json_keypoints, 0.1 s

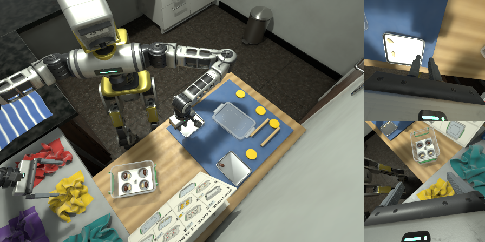R 511 -226 199, -1 71 -71, 100 1 0, 110. L 325 285 106, 1 -1 -100, 49 -87 1, 21. Base. Camera 725 230 960, -45 6 -89, 15 99 -1
{"right": {"points": [511.5, -311.3, 283.5, 445.6, -227.1, 198.8, 575.5, -225.6, 198.8]}, "left": {"points": [324.6, 285.8, 226.3, 335.3, 267.3, 106.5, 315.2, 302.8, 106.1]}, "base": [0.0, 0.0, 0.000]}

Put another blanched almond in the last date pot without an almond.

{"right": {"points": [511.4, -311.3, 283.7, 445.5, -227.1, 198.8, 575.5, -225.6, 198.9]}, "left": {"points": [289.2, 318.0, 218.9, 300.2, 301.6, 98.7, 277.9, 335.8, 99.0]}, "base": [-0.1, 0.0, 0.000]}
